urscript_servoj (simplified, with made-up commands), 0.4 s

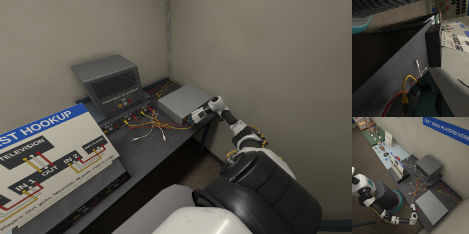R joints 12 53 48 -73 85 20, 428 -476 55, 63 14 -77, -21 98 0, 0, tips 15 37 124, 16 59 125, 6 44 68, -10 41 60, -22 40 54. Torso joints 368. Base. Head -38 45. Camera 66 -57 670, 54 -43 -73, -62 -79 1
servoj([0.2013, 0.9188, 0.8409, -1.2813, 1.4774, 0.3524])
rq_move(255)
set_thumb([0.015, 0.037, 0.124])
set_index([0.016, 0.059, 0.125])
set_middle([0.006, 0.044, 0.068])
set_ring([-0.010, 0.041, 0.060])
set_little([-0.022, 0.040, 0.054])
set_torso([0.368])
set_base([0.000, 0.000, 0.0000])
set_head([-0.6668, 0.7897])

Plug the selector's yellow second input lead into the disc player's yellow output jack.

servoj([0.2289, 0.9079, 0.8187, -1.3034, 1.4871, 0.3491])
set_thumb([0.016, 0.040, 0.123])
set_index([0.016, 0.056, 0.125])
set_ring([-0.010, 0.042, 0.059])
set_little([-0.022, 0.040, 0.055])
set_base([0.000, 0.000, 0.0003])
